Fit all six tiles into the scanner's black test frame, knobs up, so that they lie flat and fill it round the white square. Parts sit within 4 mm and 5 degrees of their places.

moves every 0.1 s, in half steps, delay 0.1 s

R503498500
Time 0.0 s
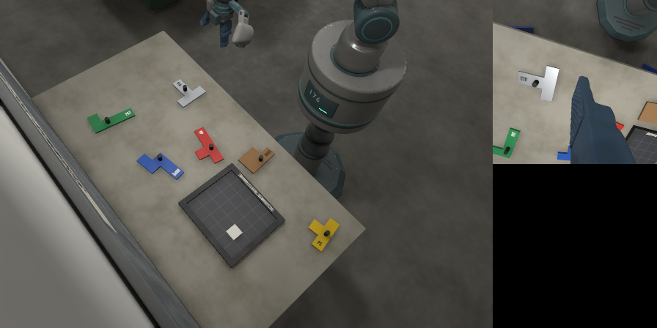C562 R496711478500600500566500425090e559575471

B502495500
B508484500
B515470500
B519459500
B521456500
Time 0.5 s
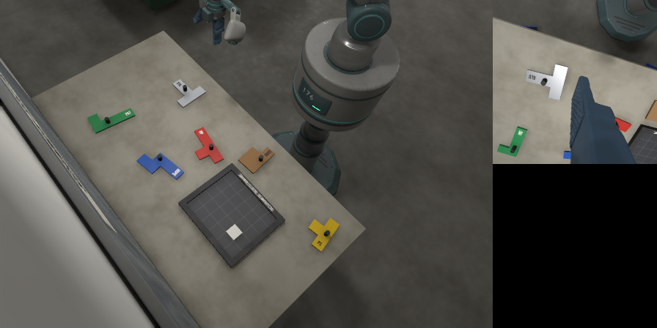C562 R488711481499600500566501425090e552576474

B519461500
B514471499
B506486500
hold
hold
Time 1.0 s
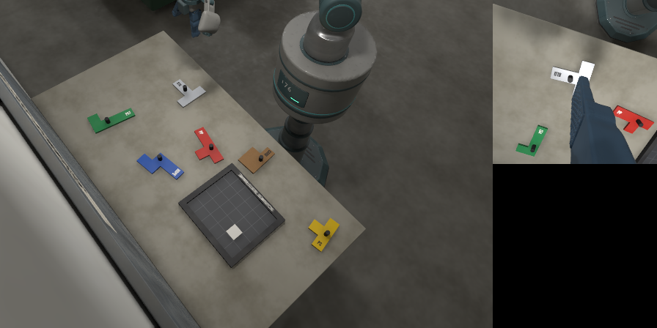C562 R472712489500600500566500425090e535575481

hold
hold
hold
hold
hold
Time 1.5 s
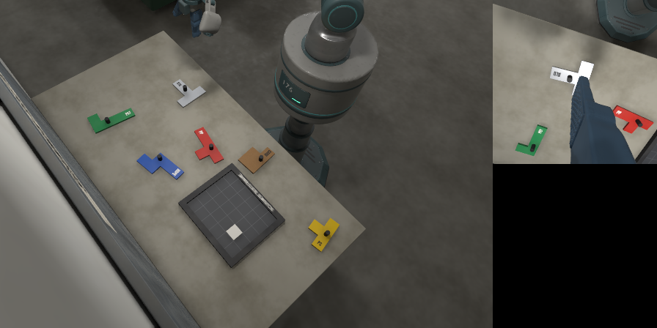C562 R472711488500600500566500425090e535576481

E507506
E529524
E561551
E593577
R503498500 E611592
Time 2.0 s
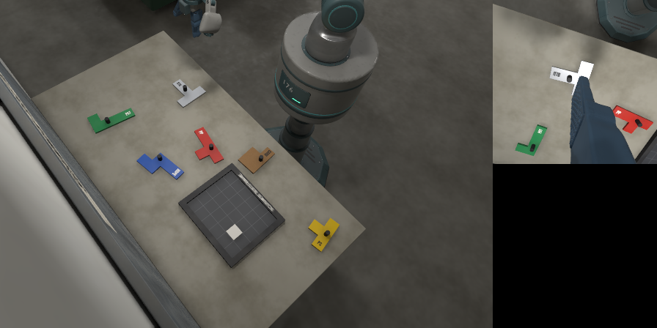C562 R472711488500600500566500425090e535576481

E611592
E592576
E558548
hold
hold
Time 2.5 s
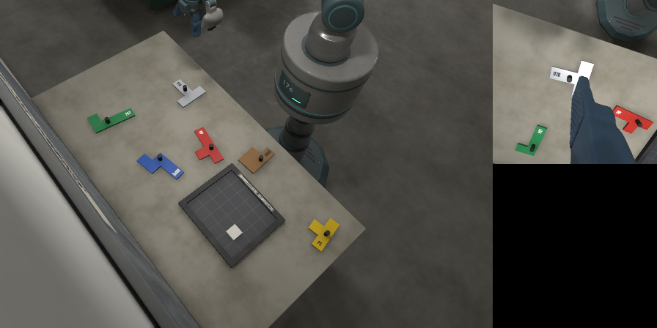C562 R472711488500600500566500425090e535576481

hold
hold
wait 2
R484498491500502506460
R462502482501506514460
R446506471501510520460
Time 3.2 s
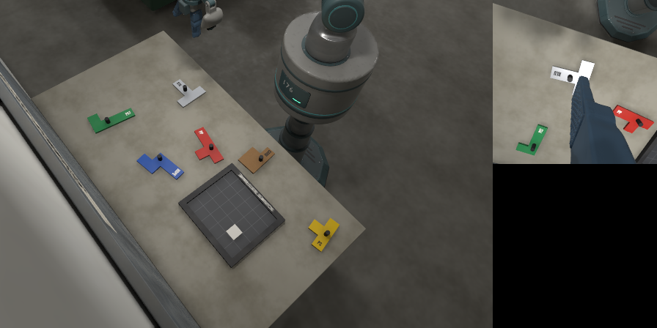C562 R471711488498600500566501425090e534576481

R435510463501510524464
R425514456497512529500
R419518451494516533500
R418522446492518534500
R417526441490518535500
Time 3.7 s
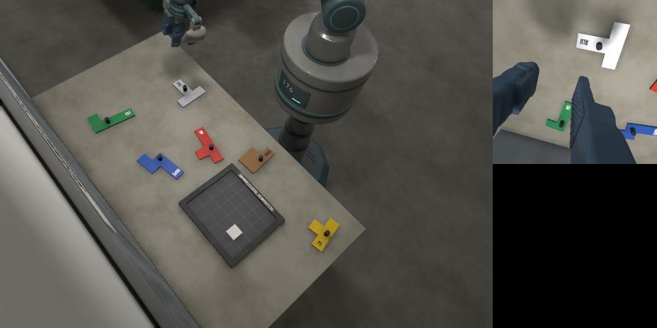C562 R452715478476597500555514418040e528580476

R417530437487518534500
R419532437484518533500
R423534437483518529500
R427536433480518525500
R433538436479522521500
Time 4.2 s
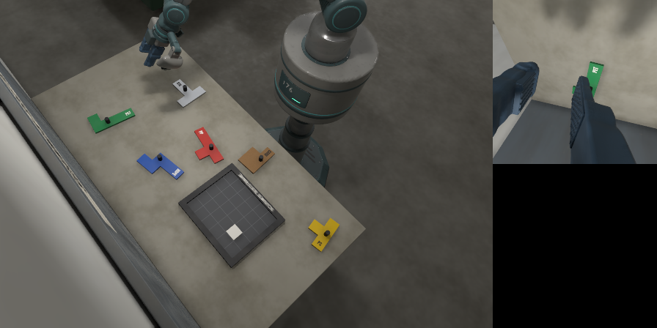C562 R429725462450587496536516408040e515590469

R440538443480528515500
R448536451483532513500
R453536453483532510500
R450540451486530507500
R446546447491528505500
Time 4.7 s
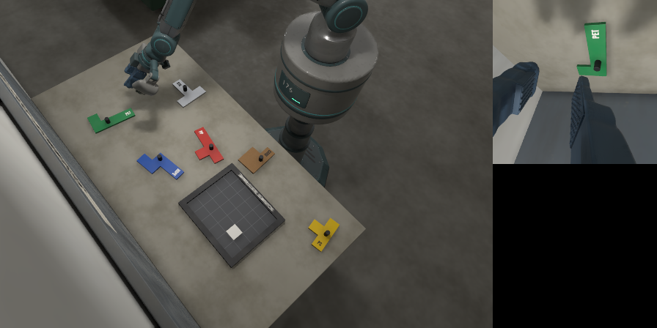C562 R413735447438579496509503400040e504605459

R448548448496528502500
R451548451498528502500
R456544455500526502500
R462540461500524500500
R472532469498520500500
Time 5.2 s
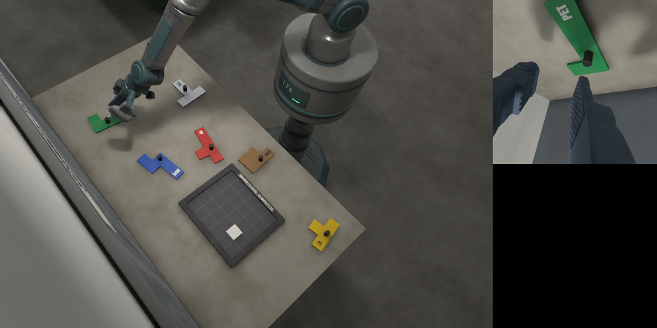C562 R398749434438578509483498401040e497625446

R480524476499516502500
R488512485499510502500
hold
R502498499
hold
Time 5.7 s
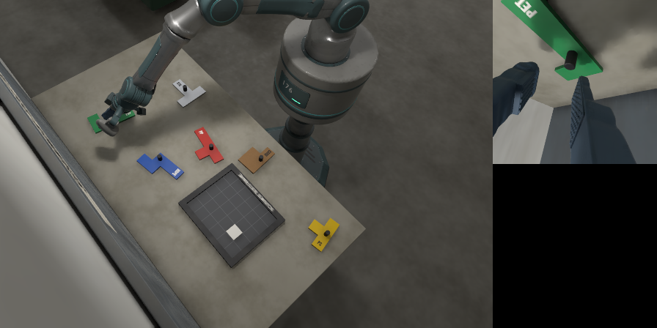C562 R393755428439578517471497404040e495636441

hold
hold
R504496501
R505492503
hold
hold
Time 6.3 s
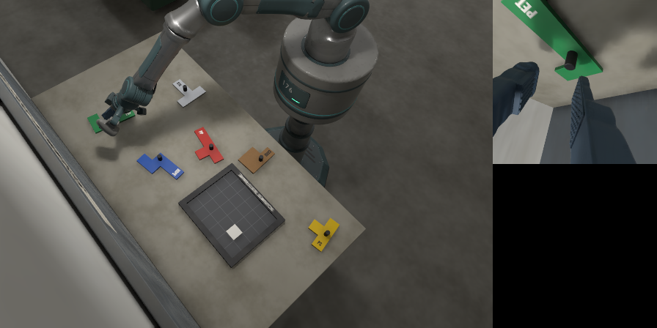C562 R393755428439578516471497404040e495636441

hold
R498510501
R492522501
R489530504
R487528504
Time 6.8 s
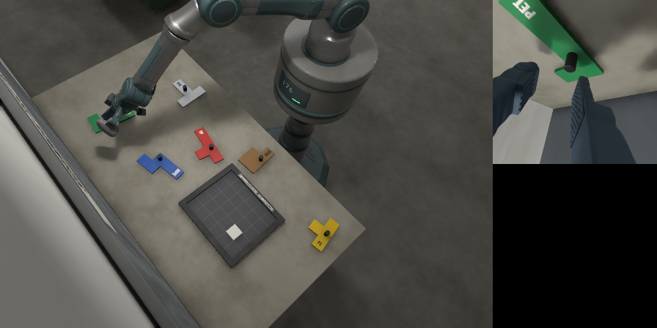C562 R392757428439578516471497404040e494639441

R487526506
R487520506
R489516504
R493514504
R495510504
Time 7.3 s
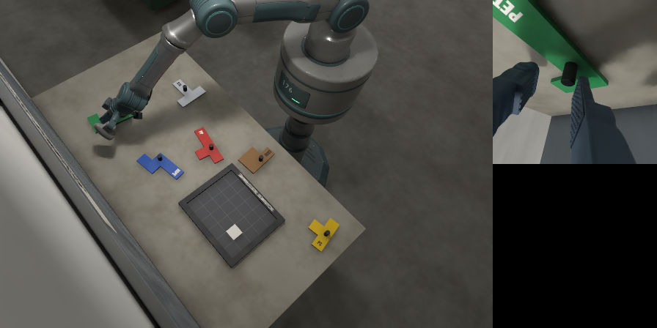C562 R387765430439578516471497404040e492648442

R497508503
hold
hold
R504496501
R504498501500500500460
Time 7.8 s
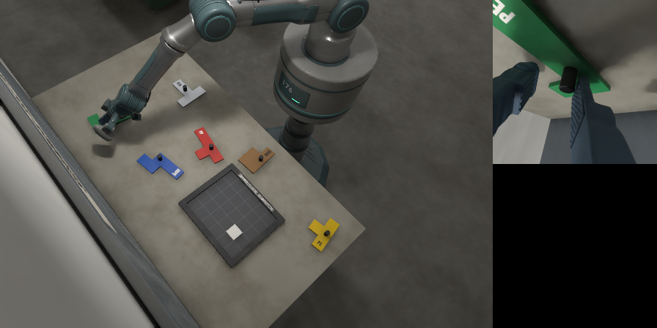C562 R386767430439578516471497404040e491651442

hold
R504496501
hold
hold
hold
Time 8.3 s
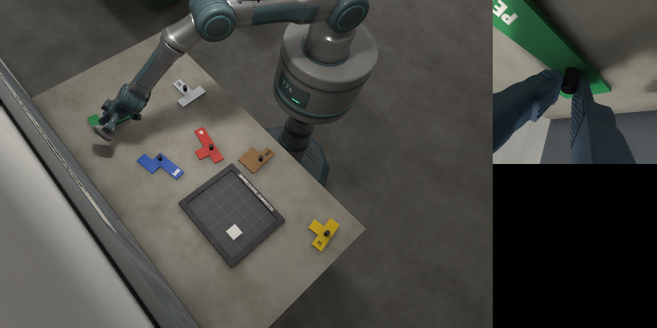C562 R386767430439578516471497404015e491651442

R504494501
R504486501
R504476501
R504462501
R504452501
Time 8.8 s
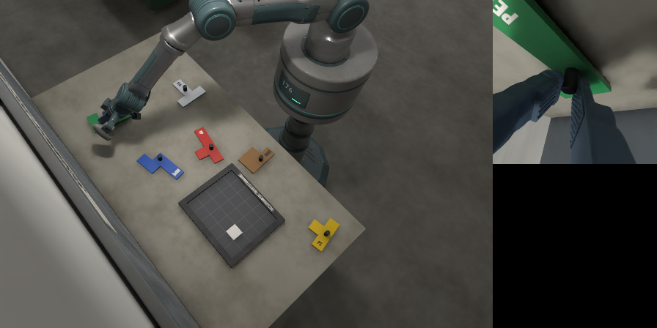C562 R386765430439578516471497404014e491649443

R504448501
R504452501
R504470501
hold
hold
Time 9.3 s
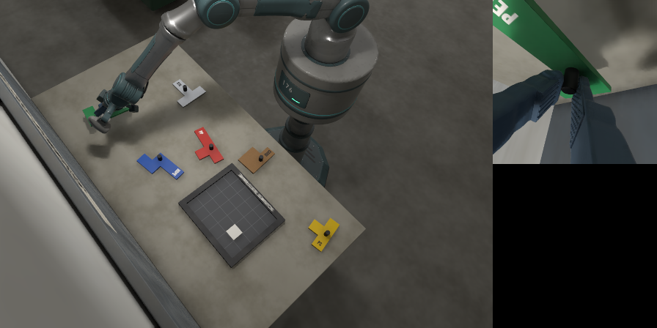C562 R386754430439578516471497404014e493640443

R520494489500494500500
R541488476500488500500
R559484467501482502500
R568484462500478500500
R581484454500474500500
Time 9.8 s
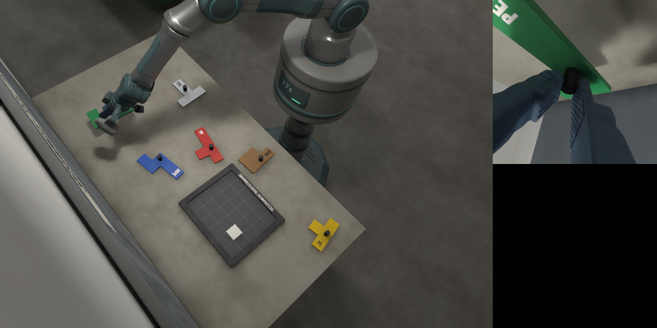C562 R393753426438577511479497402014e495634442

R590484450500472498500
R597484446500470498500
R598486445500468500500
R596488443500468500500
R596488443500468498500
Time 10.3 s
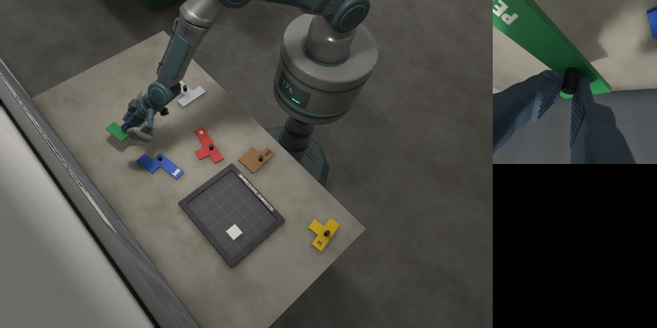C562 R416749412437577494506497400014e503619437

R595488445500468498500
R596490444500468500500
R596492443500468500500
R597494442498468499500
R596494442498468499500
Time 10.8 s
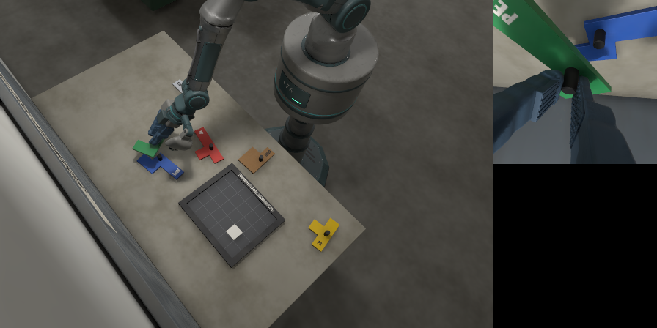C562 R441747397442578477534498406014e512610431

R594494443500466500500
R595496443500466500500
R597498442500468500500
R596498443500468500500
R595498443498466499500
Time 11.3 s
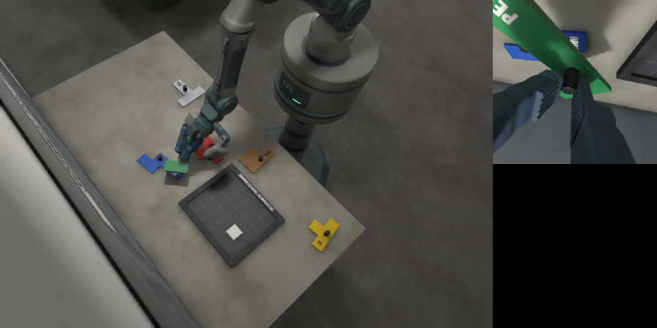C562 R467747382451578461560498420014e520606424

R597500445498466499500
R595500444500468500500
R596500444500468500500
R597502444500466500500
R596504445497466500500
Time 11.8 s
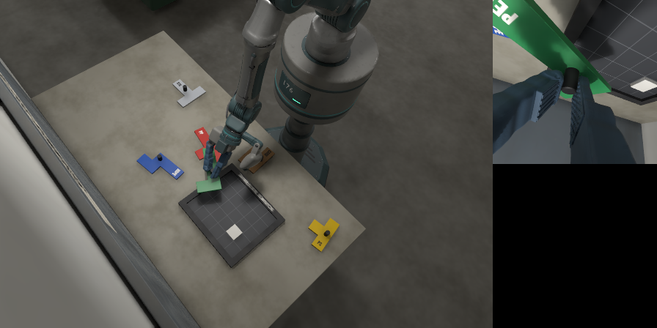C562 R493747366465578449581498441014e530604415

R596506446497466499500
R598508445500468500500
R596510447500468500500
R591514450500468500500
R582520455497470499500
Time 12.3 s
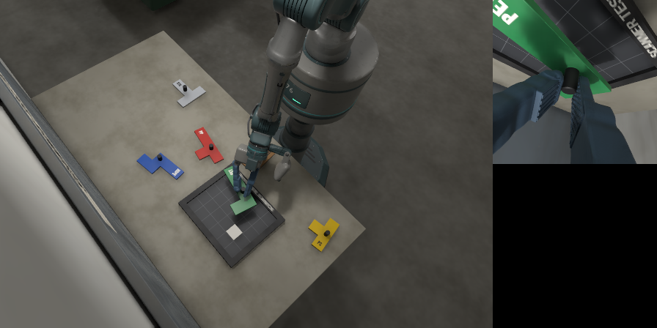C562 R519750352482578441595498468014e540606404

R561530465498478499500
R540540478500486500500
R518540490
R504532499
R498516502498500500500
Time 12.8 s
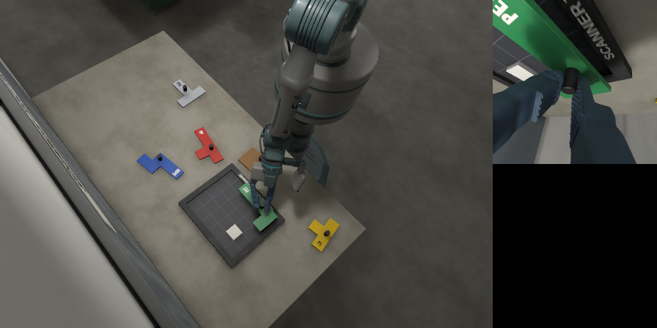C562 R534759343492579439599498485014e545615396

hold
hold
hold
R501498504
R501500504
R499502504
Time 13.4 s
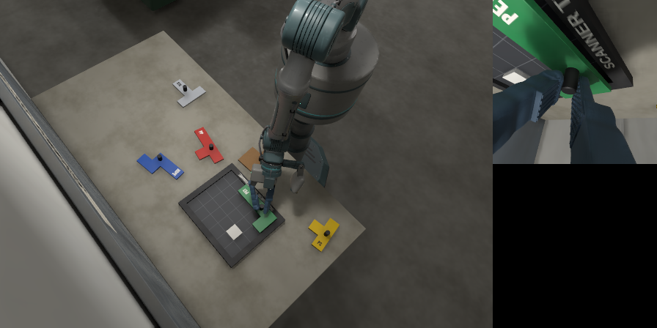C562 R534762343492578438599498485014e544617395

R496506503500498498500
R498508502
R501506504
R500504502
R502504502
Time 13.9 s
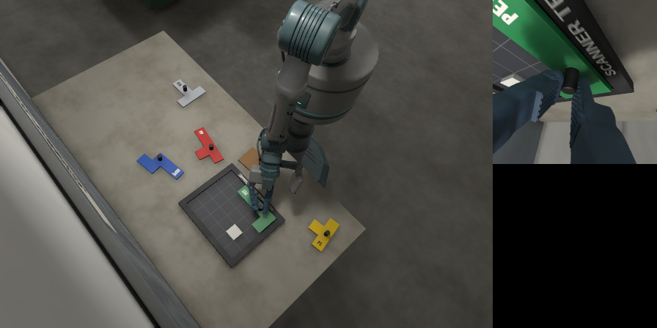C562 R533764343494578438599497485014e543620394

R507502503
R509500503
R505500503
R502500502
R502500502500500500500
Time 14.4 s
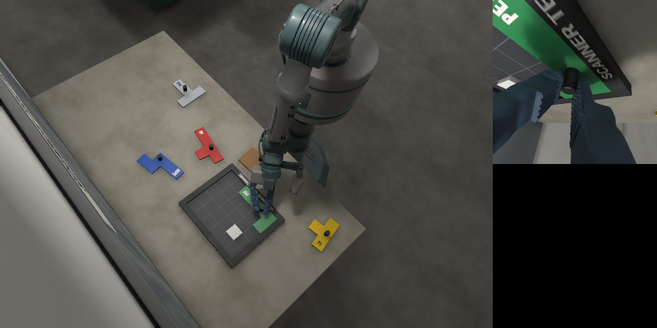C562 R534765343493578438599497485014e544621393

hold
hold
R502500502500500500511
hold
hold
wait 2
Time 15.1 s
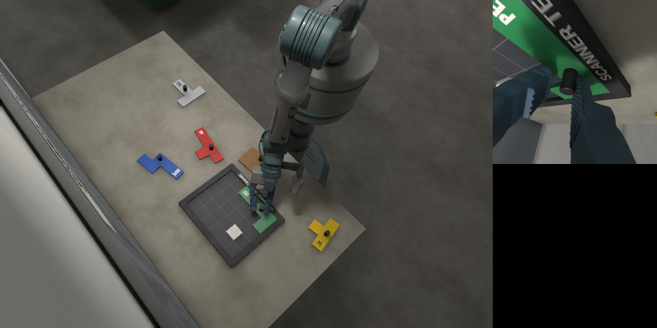C562 R535766343493578438599497485026e544621393

R501496504
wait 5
R497498505
hold
hold
hold
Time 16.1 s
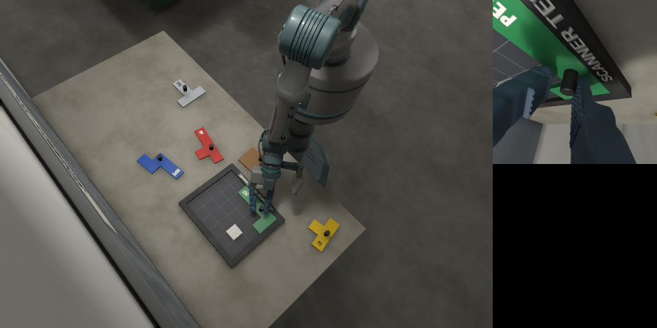C562 R534766344493578438599497485026e544621393

R502478502
R505456503498500500515
R504436511498496500500
R503430526500492500500
R499440557500484500500
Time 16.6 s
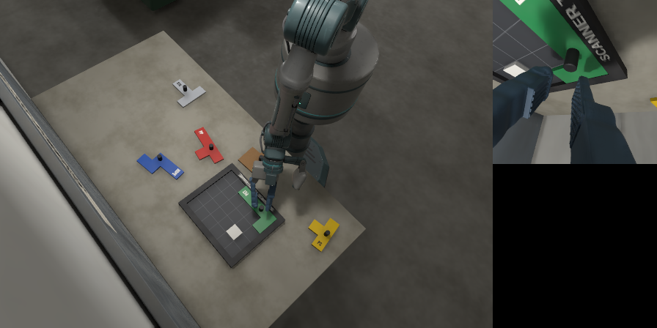C562 R535756345494578437599497487030e545614396

R499456585500476500500
R499472603500470500500
R501484608500468500500
R500496612500468498500
R500502610500468498500
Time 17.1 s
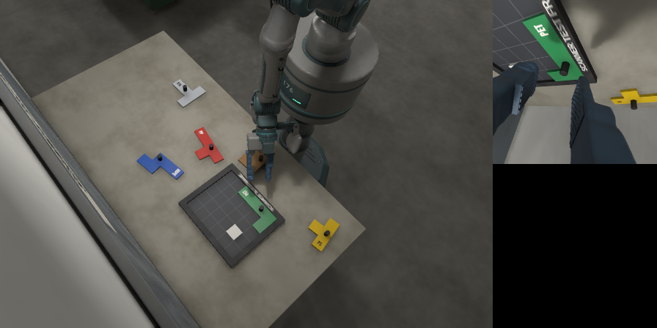C562 R535748369508578438599498511041e535603412

R502512607500468500500
R503520600500470500500
R502524585500476500500
R500524569500480500500
R501520553500484500500
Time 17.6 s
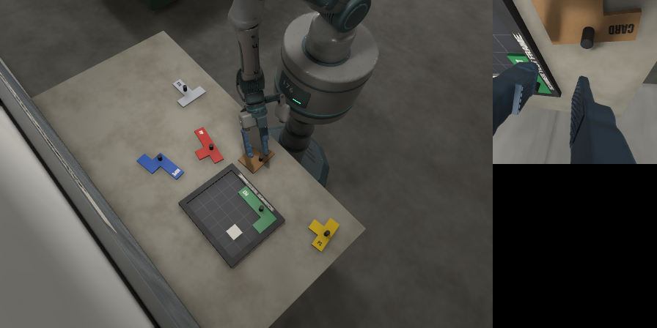C562 R534752394524577441593498536041e516607428

R502516539501488498500
R502510520
hold
hold
hold
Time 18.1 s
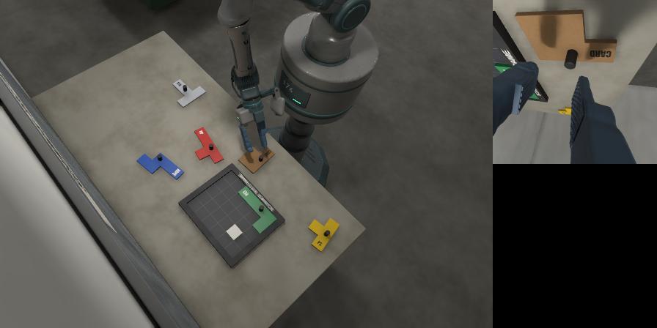C562 R534755401529577443591498542041e509611435

R504498502
hold
R503504499
R505516493501500503500
R507526490
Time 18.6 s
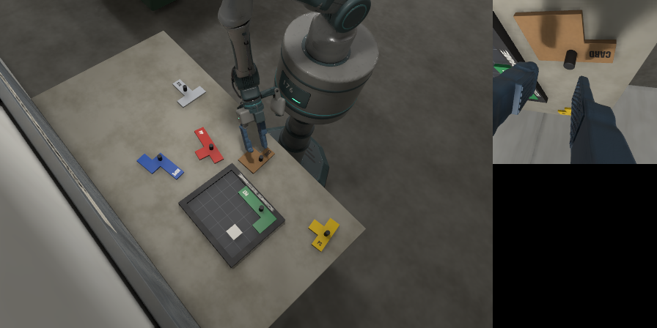C562 R534756401528578444591498542041e509612434

R510530487
R509528484
R508524486
R508520488
R507518490
